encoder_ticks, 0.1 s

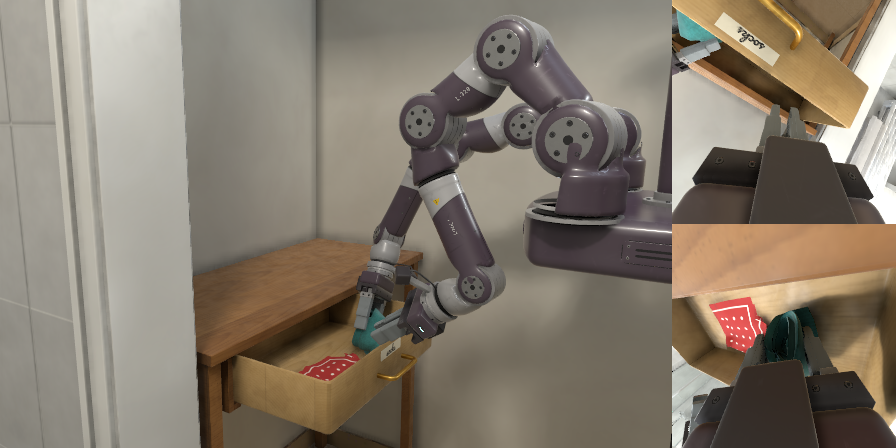R joints -4 84 8 62 54 36 -43, 527 -51 735, 0 48 -88, 0 -88 -48, 51. L joints -6 39 76 93 2 -83 -153, 377 164 825, 82 -5 -57, -20 91 -36, 13. Torso joints 761. Base. Camera -60 1017 1203, 52 -83 -18, -85 -53 0
2003,3001,2141,2754,2657,2460,1560,51,1981,2492,2915,3103,2071,1099,308,13,761,0,0,2048

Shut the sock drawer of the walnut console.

1980,2924,2141,2833,2565,2406,1656,56,1941,2556,2908,3055,2128,1144,317,13,761,0,0,2048
